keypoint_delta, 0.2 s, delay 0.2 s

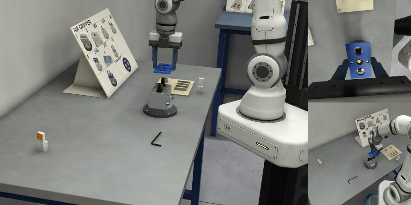R 57 513 1624, 0 100 1, 98 0 -22, 58. Base. Camera 681, 1 37 93, 100 -4 0

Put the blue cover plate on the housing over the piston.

R491527478511501495488501501 B500500500
